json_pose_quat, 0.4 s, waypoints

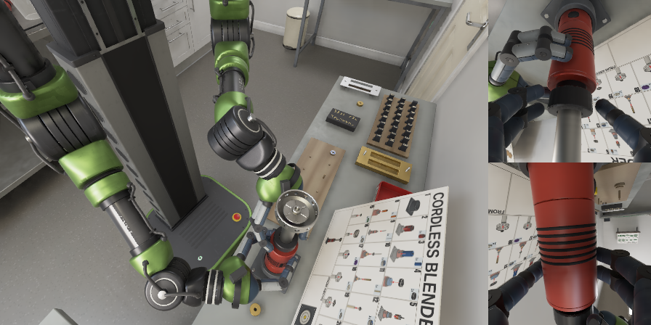R 475 -81 900, 26 96 -14, -97 26 -1, 53, tips 0 -35 145, 12 35 147, -12 35 146. L 474 -75 955, 49 -39 -78, 61 79 -1, 58, tips 0 39 145, 12 -37 146, -12 -36 146. Base. Camera 521 -265 1434, -38 47 -79, 78 63 0
{"right": {"position": [0.475, -0.081, 0.900], "rotation": [0.524, -0.462, 0.596, 0.397], "gripper": 0.053, "thumb": [0.000, -0.035, 0.145], "index": [0.012, 0.035, 0.147], "middle": [-0.012, 0.035, 0.146]}, "left": {"position": [0.474, -0.075, 0.955], "rotation": [0.314, 0.303, 0.893, -0.112], "gripper": 0.058, "thumb": [0.000, 0.039, 0.145], "index": [0.012, -0.037, 0.146], "middle": [-0.012, -0.036, 0.146]}, "base": [0.000, 0.000, 0.000]}

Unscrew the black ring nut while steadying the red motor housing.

{"right": {"position": [0.477, -0.081, 0.900], "rotation": [0.440, -0.564, 0.501, 0.487], "gripper": 0.039, "thumb": [0.000, -0.019, 0.142], "index": [0.012, 0.021, 0.144], "middle": [-0.012, 0.020, 0.144]}, "left": {"position": [0.475, -0.073, 0.956], "rotation": [0.264, 0.592, 0.729, -0.219], "gripper": 0.060, "index": [0.012, -0.038, 0.146], "middle": [-0.012, -0.037, 0.146]}}
